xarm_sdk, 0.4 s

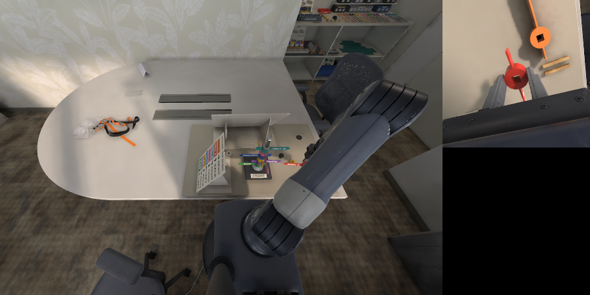R 387 -316 93, 0 0 -100, -100 9 0, 36. Base. Head 0 56. Camera 12 152 818, 56 0 -83, 0 -100 0
arm.set_servo_cartesian([386.8, -316.1, 93.2, -179.8, 0.1, -95.4])
arm.set_gripper_position(281)
base.move(0.0, 0.0, 0.0)
head.move(-0.1, 56.1)

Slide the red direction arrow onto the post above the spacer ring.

arm.set_servo_cartesian([386.8, -316.2, 143.5, -179.7, 0.0, -110.9])
arm.set_gripper_position(0)
base.move(0.0, 0.2, 0.0)
